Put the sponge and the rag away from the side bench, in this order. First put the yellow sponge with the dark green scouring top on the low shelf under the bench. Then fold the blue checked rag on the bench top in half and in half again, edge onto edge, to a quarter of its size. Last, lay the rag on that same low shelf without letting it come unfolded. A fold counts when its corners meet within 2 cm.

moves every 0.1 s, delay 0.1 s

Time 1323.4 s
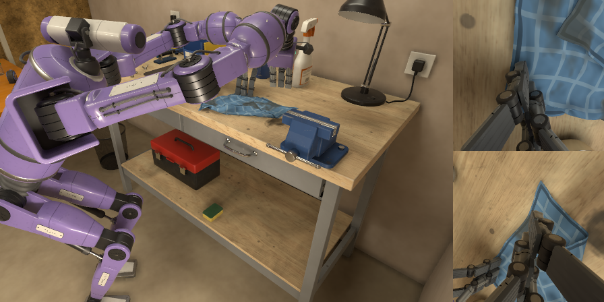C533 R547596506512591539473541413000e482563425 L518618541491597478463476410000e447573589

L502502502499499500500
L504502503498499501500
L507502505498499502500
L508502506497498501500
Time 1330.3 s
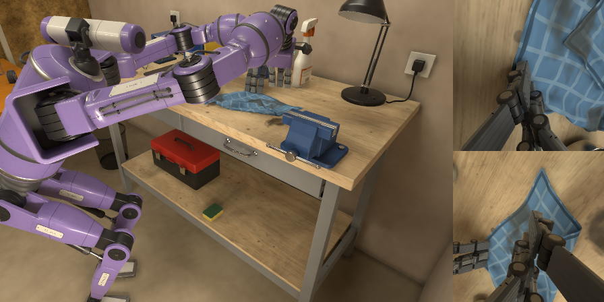C533 R546597508512591539473541413000e482563426 L528619549488593464471462412000e453577584

R487513532501499499500
R485514534502498499500
R484515534502498500500
R485515534502498500500
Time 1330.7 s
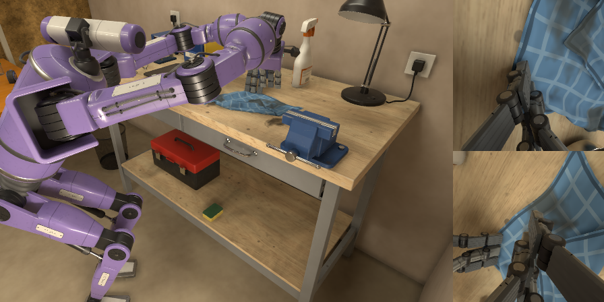C533 R540603522511590541475543413000e483566431 L528619549488593464471462412000e453577584

R486515533502498499500
R491515523
R495515512501499500500
R498515504
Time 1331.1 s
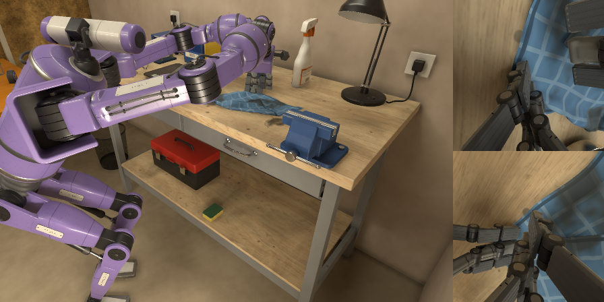C533 R535609534511589543478545413000e483569437 L528619549488593464471462412000e453577584

R500514501
R501513500
R500513499
R499510494
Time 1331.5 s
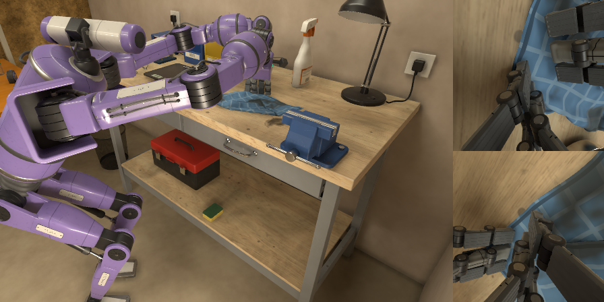C533 R534615535511589544478545414000e484572437 L528619549488593464471462412000e453577584

R497506489
R496503484
R496502481
R495501481
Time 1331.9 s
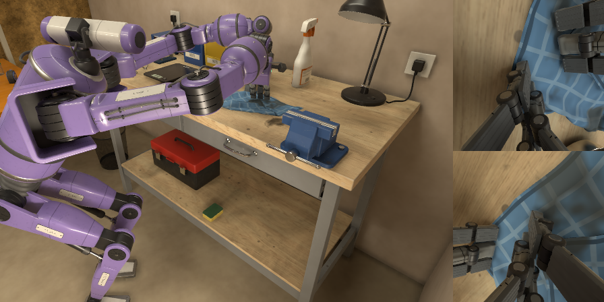C533 R533618529511589544478545414000e484574431 L528619549488593464471462412000e453577584

R495500481
R495500481
R495500481
R495501481
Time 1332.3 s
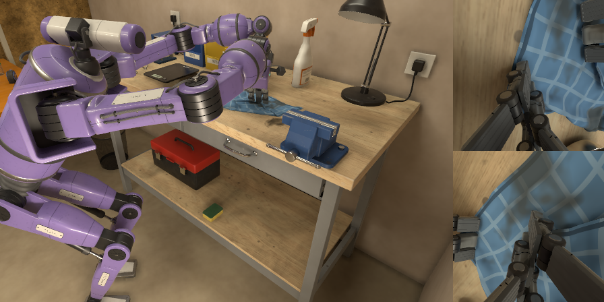C533 R530618521511589544478545414000e484574421 L528619549488593464471462412000e453577584

R495501481
R495500481
R495500481
R495501481e496496482
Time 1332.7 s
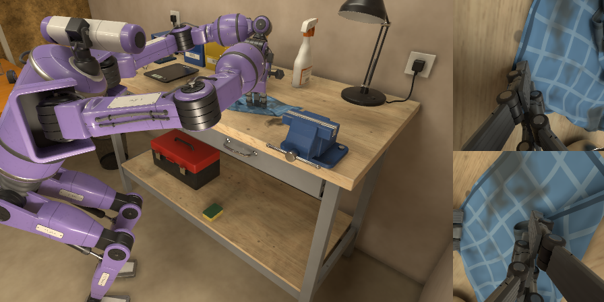C533 R528618512511589544478546414000e483574411 L528619549488593464471462412000e453577584

R496501481
R496500482
R496501483
R495501483
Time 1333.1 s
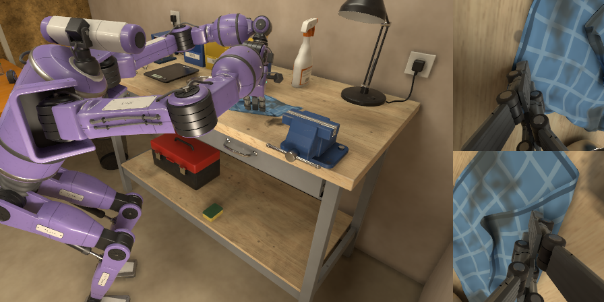C533 R525618504511589544478545414000e481573403 L528619549488593464471462412000e453577584

R495501483
R496501483
R496502484
R496501483
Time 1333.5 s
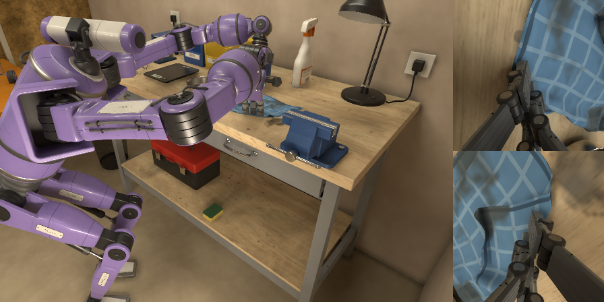C533 R523618496511589544478545414000e479573395 L528619549488593464471462412000e453577584

R496501483 L500504501
R496501483
R496501483
R496500483
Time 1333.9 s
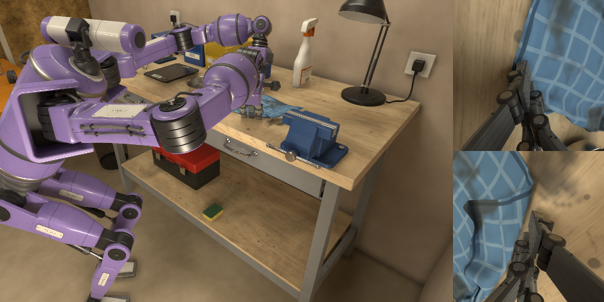C533 R521618488511589544478545414000e476574388 L528619549488593464471462412000e453577584

R495500484 L500503501
R495500484
R495501483
R496501483
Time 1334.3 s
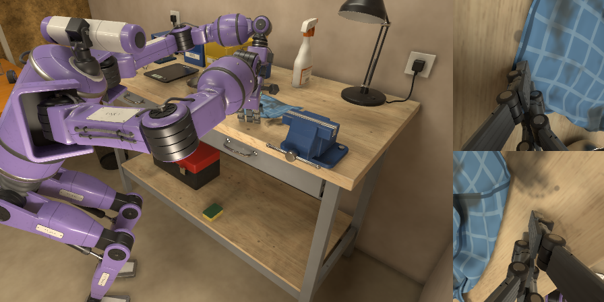C533 R519618481511589544478545414000e472574381 L528619549488593464471462412000e453577584

R496500484
R497500487
R497500490
hold
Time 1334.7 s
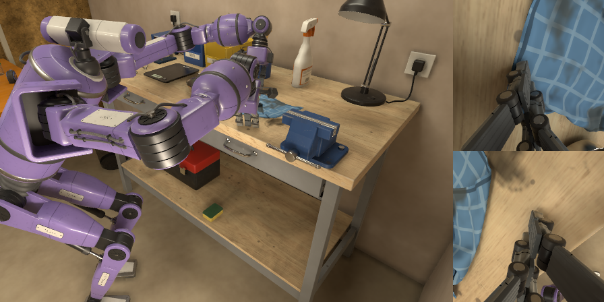C533 R517618474511589544478545414000e469574375 L528619549488593464471462412000e453577584

L500504501
R501501500
hold
hold
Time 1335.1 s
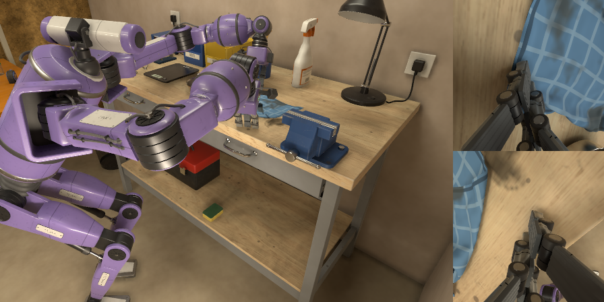C533 R517618473511589544478545414000e468574374 L528619549488593464471462412000e453577584

L500503501
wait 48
R501493502
R503485503e502491504
R504477507499501500500e504487511
